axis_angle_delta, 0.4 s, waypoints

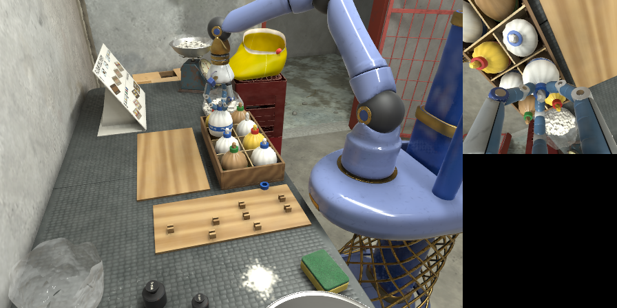R 404 -366 174, 1 -1 -100, 52 -85 1, 20, tips 0 -17 146, 18 10 146, -14 8 146. Base. Camera 591 661 632, -18 -83 -53, -98 22 -1

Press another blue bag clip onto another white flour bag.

position: 0.0 0.0 0.1; gripper: 0.5; thumb: 0.1 0.8 -0.4; index: -1.6 -0.8 -0.9; middle: 1.2 -0.4 -0.6
base: 0.0 0.0 0.0
